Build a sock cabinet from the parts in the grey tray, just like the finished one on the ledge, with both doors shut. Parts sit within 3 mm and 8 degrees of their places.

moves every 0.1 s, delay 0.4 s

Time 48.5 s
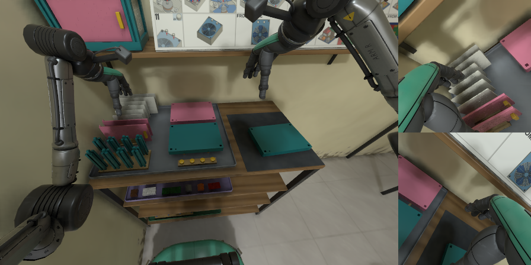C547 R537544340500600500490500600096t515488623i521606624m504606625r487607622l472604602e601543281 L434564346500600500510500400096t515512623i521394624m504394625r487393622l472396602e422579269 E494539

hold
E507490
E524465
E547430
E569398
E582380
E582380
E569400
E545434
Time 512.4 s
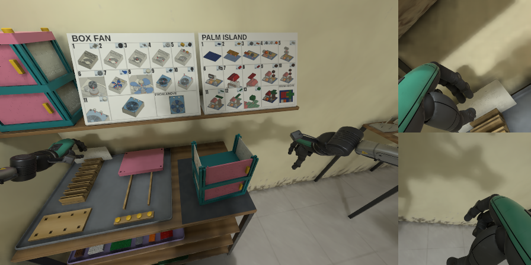C538 R594605341493600502529500596044t515506625i515587625m506543575r490540566l479539560e624536241 L359614362493589545515545412013t515467625i524439625m506439625r490460566l479461560e372544245 E494536

L490505517
L493503511
hold
hold
L500499500
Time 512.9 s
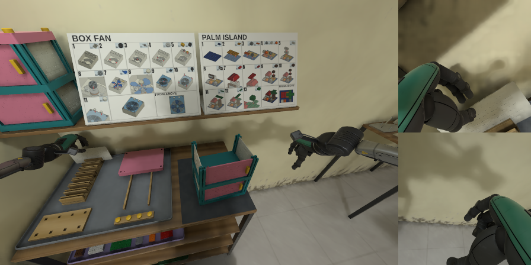C538 R594605341493600502529500596044t515506625i515587625m506543575r490540566l479539560e624536241 L352618373493589545515545412013t515467625i524439625m506439625r490460566l479461560e380553258 E494536

hold
hold
hold
L498502500
L497504501
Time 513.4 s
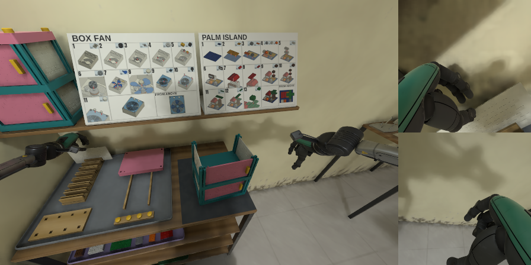C538 R594605342493600502529500596044t515506625i515587625m506543575r490540566l479539560e624536241 L351618375493589545515545412013t515467625i524439625m506439625r490460566l479461560e382554259 E494536

L497505501
L498505501
L499505501500499501500
L499505500
L500505499
L500505500
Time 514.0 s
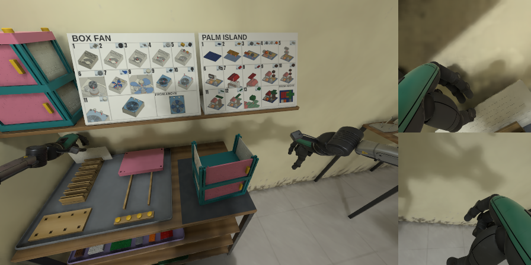C538 R594605341493600502529500596044t515506625i515587625m506543575r490540566l479539560e624536241 L350620375493589545515545412013t515467625i524439625m506439625r490460566l479461560e384556261 E494536

L500505500
L500505500
L500505500
L500505500
L500505500
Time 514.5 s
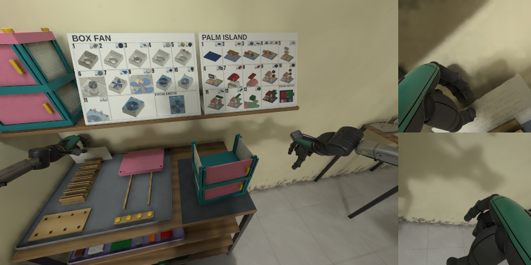C538 R594605342493600502529500596044t515506625i515587625m506543575r490540566l479539560e624536241 L349623376492589545515545412013t515467625i524439625m506439625r490460566l479461560e385559262 E494536

L500505499
L500503499
hold
L500500500
hold
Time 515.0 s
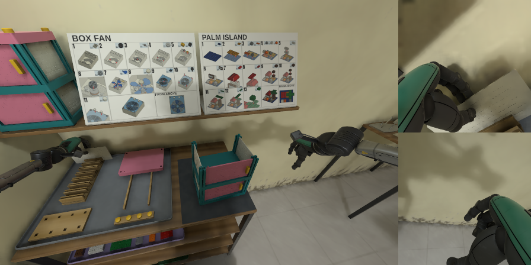C538 R594605341493600502529500596044t515506625i515587625m506543575r490540566l479539560e624536241 L349626375492589545515545412013t515467625i524439625m506439625r490460566l479461560e387561263 E494536

Lt500498500
Lt500494500i500505500m500504500
Lt500494500
Lt500494500i500505500m500504500
Lt500494500i500505500m500505500
Lt500499499i500501499
Lt500496498i499502499m500501499
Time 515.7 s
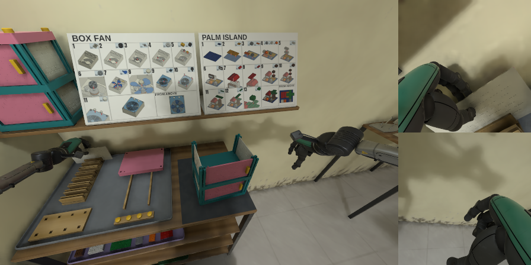C538 R594605341493600502529500596044t515506625i515587625m506543575r490540566l479539560e624536241 L349626375491589545515545412008t515464625i524441625m506440625r490460566l479461560e387561263 E494536

Lt500491497i499504498m500502498r500500498l500500498
Lt501487496i499506498m499504497r500500497l500500497
Lt501487496i499506498r500500497l501500497
Lm499505498r500500497l501499497
Lr500500497
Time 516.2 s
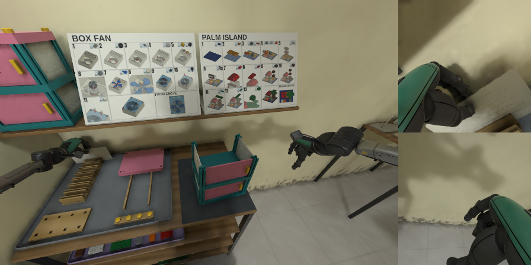C538 R594605341493600502529500596044t515506625i515587625m506543575r490540566l479539560e624536241 L349626375491589545515545412002t515461625i524444625m507443625r490460566l479461560e387561263 E494536

Li499507498r500500497l500500498
Lr500500497l500500498
hold
Lr500499497l500499498
hold
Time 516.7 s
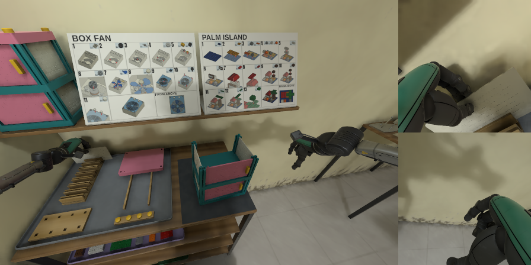C538 R594605341493600502529500596044t515506625i515587625m506543575r490540566l479539560e624536241 L349626375491589545515545412001t515459624i524444625m506443625r490460561l479460555e387561263 E494536

hold
Lr499499499l500499498
hold
L500498501
Lr500499499
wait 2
L500498500
L499495500
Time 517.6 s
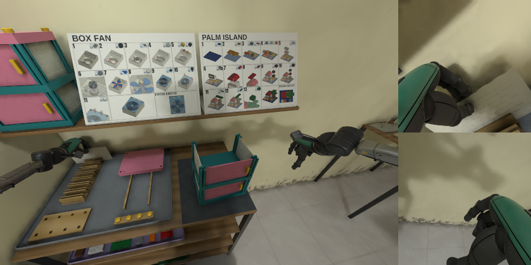C538 R594605341493600502529500596044t515506625i515587625m506543575r490540566l479539560e624536241 L349626376491589545515545412001t515459624i524444626m506443625r490458557l478458551e388561263 E494536

L499492500
L500490500
L501490500
L501490500500501500500
L500490498
L502489496
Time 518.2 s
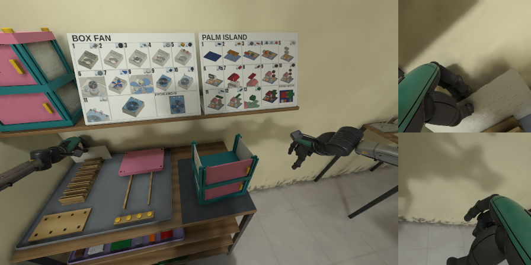C538 R594605341493600502529500596044t515506625i515587625m506543575r490540566l479539560e624536241 L349624376491589545516545412001t515459624i524444626m506443625r490458556l478458551e386559262 E494536

L503489493
L504490491
L504493491
L503495493
hold
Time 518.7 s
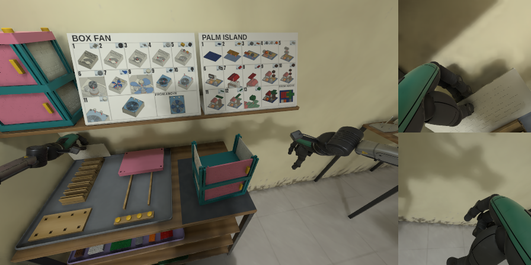C538 R594605341493600502529500596044t515506625i515587625m506543575r490540566l479539560e624536241 L350619375492589545515545412000t515459624i524445625m506444625r490458556l478458551e381554258 E494536

L500498499
hold
hold
hold
hold
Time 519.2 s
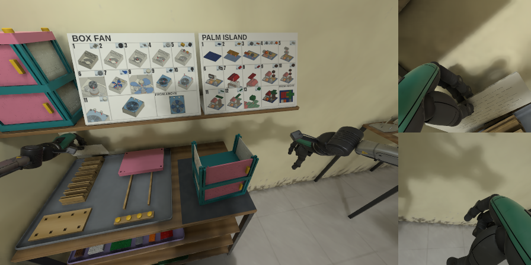C538 R594605342493600502529500596044t515506625i515587625m506543575r490540566l479539560e624536241 L351616372492589545515545412000t515459624i524445625m506444625r490458556l478458551e378550255 E494536

L504499499
L509498498
L516497495
L523495493
L530495489
L536495486t503488496i498506498r500499499e492479490
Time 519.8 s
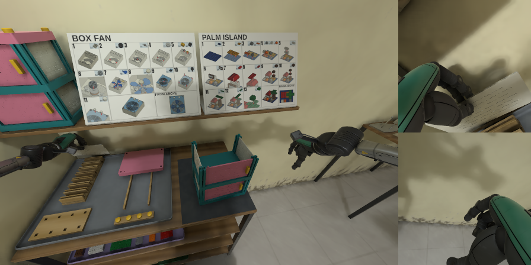C538 R594605341493600502529500596044t515506625i515587625m506543575r490540566l479539560e624536241 L353616371492589545515545412000t515459624i524445625m506444625r490458556l478458551e378549254 E494536

L540494481499500499500e492478488
L543493478498500499500
L544493475497500499500
L545492474497500499500
L545488472496500499500
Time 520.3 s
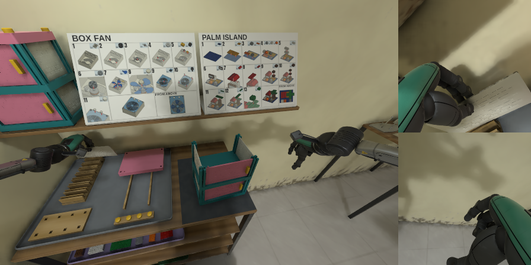C538 R594605341493600502529500596044t515506625i515587625m506543575r490540566l479539560e624536241 L369613365492589545515545412000t515459624i524445625m506444625r490457556l478458551e373540248 E494536

L544485472496500499500
L542482471495500499500
L541481471495499499500
L540480471494499499500
L540478473494499499500
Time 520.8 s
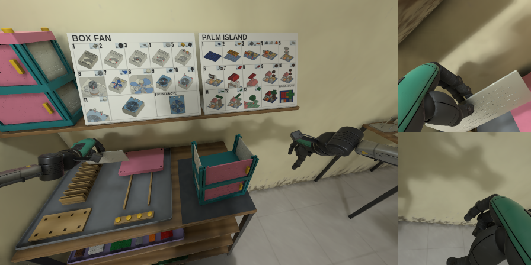C538 R594605342493600502529500596044t515506625i515587625m506543575r490540566l479539560e624536241 L393608349493592539517540410000t515459624i523445625m506444625r490457556l478458551e370535239 E494536

L540474477494498499500
L540471482494497499500
L540468488494497499500
L539464494494497499500
L539462497494496499500
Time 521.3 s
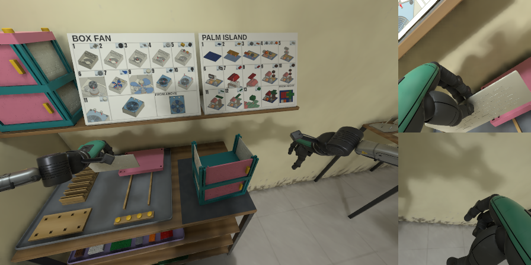C538 R594605342493600502529500596044t515506625i515587625m506543575r490540566l479539560e624536241 L414596335493595530521531407000t515459624i523446625m506444625r490457556l478458551e369534234 E494536

L540461498494496499500
L541462498495497499500
L542463500496497499500e521473536
L543466503497498499500t501489496e526472537
L544468507498499500500e530475537
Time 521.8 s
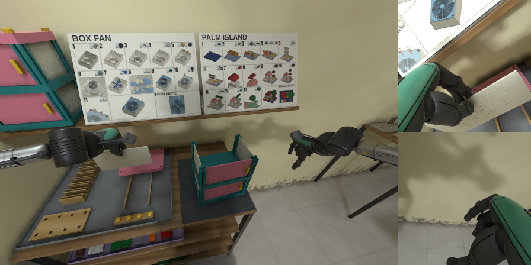C538 R594605342493600502529500596044t515506625i515587625m506543575r490540566l479539560e624536241 L434578331494598520527521406000t515459624i523446625m506444625r490457556l478458551e373526247 E494536

L546471509e533478536
L547475510499500500500e536481534
L548479512e539483532
L549486513e542487530
L551491514e544490529
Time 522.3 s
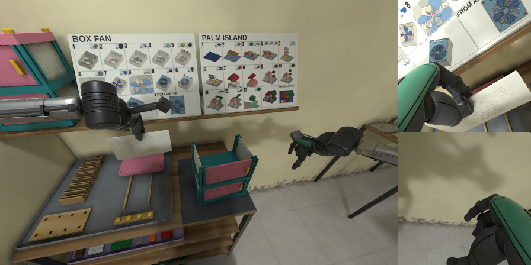C538 R594606342493600502529500596044t515506625i515587625m506543575r490540566l479539560e624536241 L456563333494598516530517406000t515459624i523446625m506444625r490457556l478458551e386514266 E494536

L552497514e547494527
L552499514e548497524
L551503514e548501520
L550502515501500499500e549502517
L549503515e548504513
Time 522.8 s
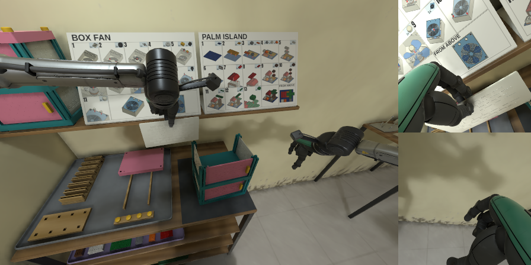C538 R594605342493600503529500596044t515506625i515587625m506543575r490540566l479539560e624536241 L480557339493599515530517406000t515459624i523446625m506444625r490457556l478458551e409507281 E494536

L544503515e544505509
L536505514
L526504513
L519504512e521511504
L513505511e515513504
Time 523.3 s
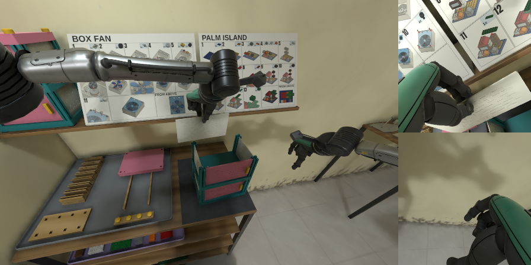C538 R594605341493600502529500596044t515506625i515587625m506543575r490540566l479539560e623536241 L505558347494599515530516406000t515459624i523446625m506444625r490457556l478458551e434508289 E494536

L510505509e511514504
L507503506e507511503
L504501504e505508502
L501501502e502505501
hold
